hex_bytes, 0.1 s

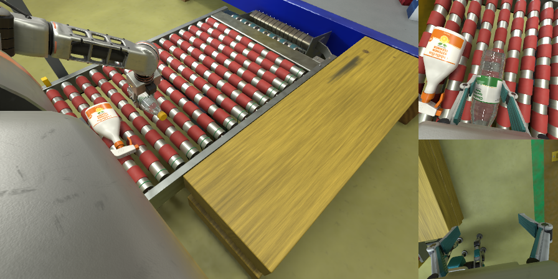R 636 312 -74, 0 100 0, 67 0 -75, 144. L -259 640 653, -27 92 30, 74 0 67, 58. Camera 725, 0 81 58, 100 0 0

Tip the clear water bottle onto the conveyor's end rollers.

8007FF8008008008000008377E388F800800800A30
